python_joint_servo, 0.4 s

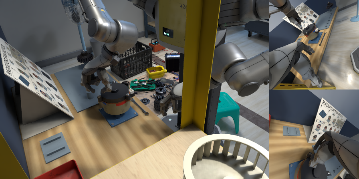R joints 118 23 -108 85 -84 87 -48, 586 14 123, 0 0 -100, 58 -82 0, 10, tips 17 32 122, 18 70 124, 7 47 80, -11 44 71. L joints 103 97 -126 128 -71 22 153, 429 266 67, 0 0 -100, -56 83 0, 104, tips 9 10 133, 26 -112 134, 7 -112 135, -11 -43 71. Torso joints 661. Base. Camera 901 583 553, -53 -63 -56, -72 69 -8
right.servo_j([2.061, 0.406, -1.889, 1.479, -1.471, 1.511, -0.834])
right.gripper.move(0.010)
right.move_thumb(0.017, 0.032, 0.122)
right.move_index(0.018, 0.070, 0.124)
right.move_middle(0.007, 0.047, 0.080)
right.move_ring(-0.011, 0.044, 0.071)
left.servo_j([1.802, 1.684, -2.202, 2.226, -1.232, 0.391, 2.669])
left.gripper.move(0.104)
left.move_thumb(0.009, 0.010, 0.133)
left.move_index(0.026, -0.112, 0.134)
left.move_middle(0.007, -0.112, 0.135)
left.move_ring(-0.011, -0.043, 0.071)
torso.move(0.661)
base.move(0.000, 0.000, 0.000)

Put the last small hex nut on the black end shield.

right.servo_j([2.089, 0.464, -1.882, 1.563, -1.515, 1.465, -0.909])
right.move_index(0.018, 0.069, 0.123)
right.move_middle(0.006, 0.047, 0.080)
right.move_ring(-0.011, 0.044, 0.072)
left.servo_j([1.803, 1.684, -2.202, 2.226, -1.233, 0.392, 2.671])
left.gripper.move(0.103)
left.move_thumb(0.008, 0.010, 0.133)
left.move_middle(0.007, -0.113, 0.135)
